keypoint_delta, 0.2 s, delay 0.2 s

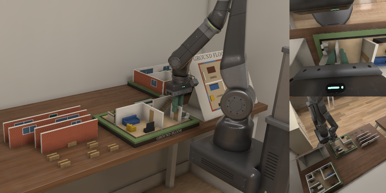R 169 579 1436, 0 100 1, -76 0 -65, 16. Base. Camera 1460, 2 35 94, 100 -6 0

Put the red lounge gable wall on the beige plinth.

R500479500499501500499501500 B500500500
